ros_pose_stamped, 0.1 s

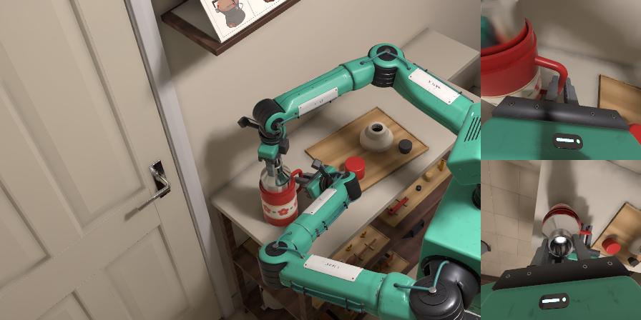R 649 -48 242, 1 0 -100, 17 -99 0, 48. L 623 -144 91, 86 -19 -47, -21 -98 0, 12. Base. Camera -11 914 1619, 42 -51 -75, -85 -52 -12
right_pose: {position: {x: 0.6491, y: -0.0479, z: 0.2425}, orientation: {x: -0.996, y: -0.084, z: -0.003, w: 0.002}}
right_gripper: {position: 0.0476}
left_pose: {position: {x: 0.6229, y: -0.1436, z: 0.0909}, orientation: {x: 0.853, y: -0.092, z: 0.511, w: 0.055}}
left_gripper: {position: 0.0124}
base: {forward: 0.0000, left: 0.0000, turn_left: 0.000}

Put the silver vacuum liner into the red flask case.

right_pose: {position: {x: 0.6495, y: -0.0481, z: 0.2164}, orientation: {x: -0.996, y: -0.084, z: -0.003, w: 0.003}}
right_gripper: {position: 0.0410}
left_pose: {position: {x: 0.6222, y: -0.1439, z: 0.0916}, orientation: {x: 0.852, y: -0.093, z: 0.512, w: 0.054}}
left_gripper: {position: 0.0075}
base: {forward: 0.0000, left: 0.0001, turn_left: 0.000}
